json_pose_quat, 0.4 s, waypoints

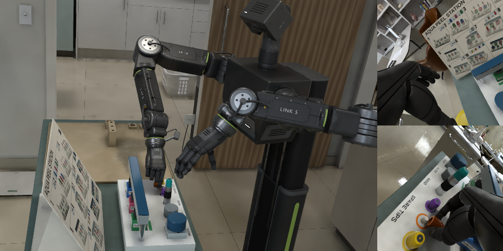R 416 31 62, 0 0 -100, 23 97 0, 5, tips 13 27 104, 13 53 105, 5 37 58, -8 34 52, -18 33 47. L 453 344 289, 0 0 -100, -100 0 0, 81, tips 13 10 103, 18 -89 104, 3 -90 105, -11 -90 102, -24 -88 86. Base. Camera 941 1240 836, -42 -82 -39, -91 41 11
{"right": {"position": [0.416, 0.031, 0.062], "rotation": [0.000, -0.116, -0.993, 0.001], "gripper": 0.005, "thumb": [0.013, 0.027, 0.104], "index": [0.013, 0.053, 0.105], "middle": [0.005, 0.037, 0.058], "ring": [-0.008, 0.034, 0.052], "little": [-0.018, 0.033, 0.047]}, "left": {"position": [0.453, 0.344, 0.289], "rotation": [0.001, 0.707, -0.707, 0.000], "gripper": 0.081, "thumb": [0.013, 0.010, 0.103], "index": [0.018, -0.089, 0.104], "middle": [0.003, -0.090, 0.105], "ring": [-0.011, -0.090, 0.102], "little": [-0.024, -0.088, 0.086]}, "base": [0.000, 0.000, 0.000]}

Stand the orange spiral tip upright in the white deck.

{"right": {"position": [0.418, 0.030, 0.096], "gripper": 0.000, "thumb": [0.013, 0.034, 0.102], "index": [0.014, 0.046, 0.103], "middle": [0.005, 0.037, 0.055], "ring": [-0.008, 0.035, 0.049], "little": [-0.018, 0.034, 0.044]}}
